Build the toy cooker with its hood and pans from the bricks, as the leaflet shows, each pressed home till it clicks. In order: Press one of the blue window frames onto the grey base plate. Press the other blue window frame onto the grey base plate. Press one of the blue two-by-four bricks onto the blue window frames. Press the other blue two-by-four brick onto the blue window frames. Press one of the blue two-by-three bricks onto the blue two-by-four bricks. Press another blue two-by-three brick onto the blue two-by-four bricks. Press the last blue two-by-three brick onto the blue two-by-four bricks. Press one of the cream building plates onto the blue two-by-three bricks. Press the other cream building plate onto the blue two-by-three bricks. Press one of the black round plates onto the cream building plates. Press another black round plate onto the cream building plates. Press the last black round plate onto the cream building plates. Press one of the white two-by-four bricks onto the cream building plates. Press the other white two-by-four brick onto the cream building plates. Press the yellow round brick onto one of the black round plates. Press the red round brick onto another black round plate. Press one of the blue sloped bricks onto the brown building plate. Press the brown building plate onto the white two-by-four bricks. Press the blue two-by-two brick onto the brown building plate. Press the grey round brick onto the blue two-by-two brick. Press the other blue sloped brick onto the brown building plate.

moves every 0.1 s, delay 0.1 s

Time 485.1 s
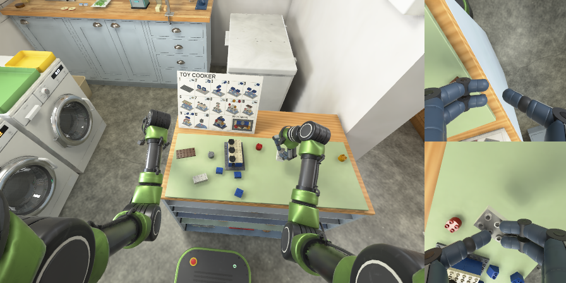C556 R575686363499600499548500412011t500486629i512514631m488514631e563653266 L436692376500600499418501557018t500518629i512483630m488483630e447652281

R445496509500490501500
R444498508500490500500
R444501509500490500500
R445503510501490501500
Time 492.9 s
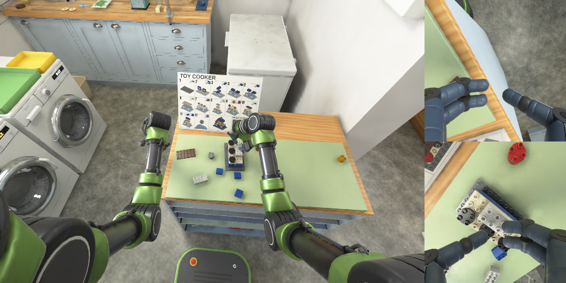C556 R531689372500600500570500429018t500482629i512517630m488517631e552650275 L436695376501600499418501557018t500518629i512483630m488483630e447652280

R500499498e500486499 L500499499e500486499
hold
hold
hold
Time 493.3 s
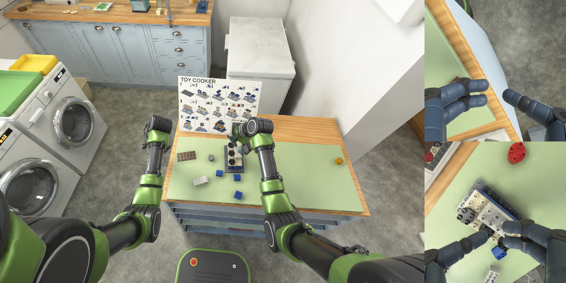C556 R531694372500600500570500429018t500482629i512517630m488517631e552651274 L436700376501600499418501557018t500518629i512483630m488483630e447652280

hold
R496499496500496500500
R491500492500492500500
R484500488500486500500
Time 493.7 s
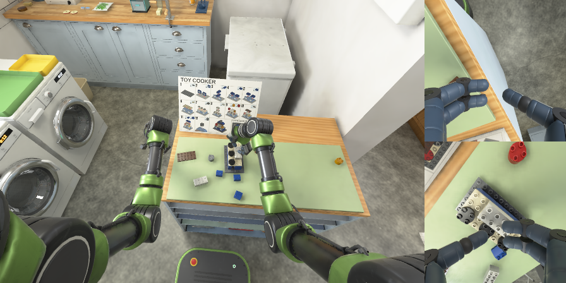C556 R530694371500600500572500430018t500482629i512517630m488517631e552651274 L436700376501600499418501557018t500518629i512483630m488483630e447652280

R479499484500482500500
R476499482500479500500
R476499481500477500500
R477500481500477500500
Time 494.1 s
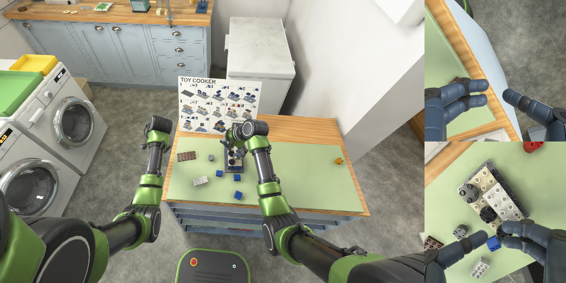C556 R523694366501600500584500446018t500482629i512517630m488517631e551651272 L436700376501600499418501557018t500518629i512483630m488483630e447652280

R477500482500477500500
R477500482500477500500
R477500482500477501500
R477502483499477501500
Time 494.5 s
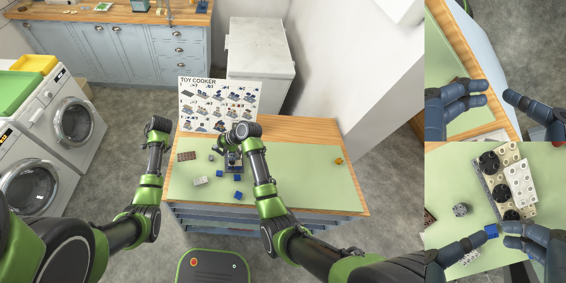C556 R515694361501600501596499471018t500482629i512517630m488517631e549651271 L436700376501600499418501557018t500518629i512483630m488483630e447652280

R478503484499477501500
R479502484500477500500
R481501484500477500500
R481502484500477500500
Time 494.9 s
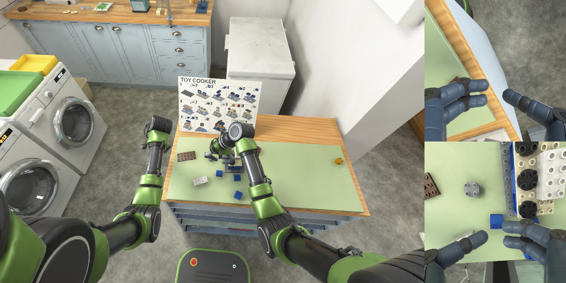C556 R508695356501600500600499498018t500482629i512517630m488517631e548651272 L436700376501600499418501557018t500518629i512483630m488483630e447652280

R481503484499477500500
R481505484499477500500
R481507484500477500500
R481508485500477500500
